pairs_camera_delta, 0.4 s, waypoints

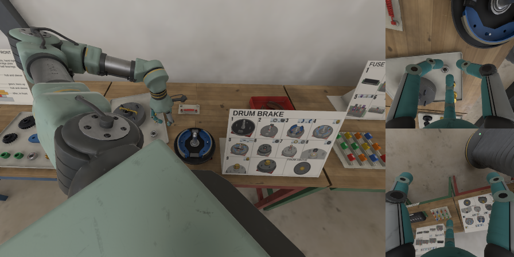R 524 247 90, 0 59 81, -67 -60 44, 142, tips 0 -82 147, 71 41 147, -71 41 147. L -121 -38 700, 2 59 81, 63 62 -47, 30, tips 0 23 146, 20 -11 146, -20 -12 147. Base. Head 48 54. Camera 679, 0 -59 -81

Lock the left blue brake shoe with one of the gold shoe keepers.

R: position x=+0 y=+0 z=+0 index index_x=+0 index_y=+0 index_z=+0 middle middle_x=+0 middle_y=+0 middle_z=+0 | L: position x=-16 y=-18 z=+10 rotation rx=-0.1 ry=-2.5 rz=-1.3 grip=+1 thumb thumb_x=+0 thumb_y=+0 thumb_z=+0 index index_x=+0 index_y=+0 index_z=+0 middle middle_x=+1 middle_y=+0 middle_z=+0 | base forward=+0 left=+0 turn_left=+0.0
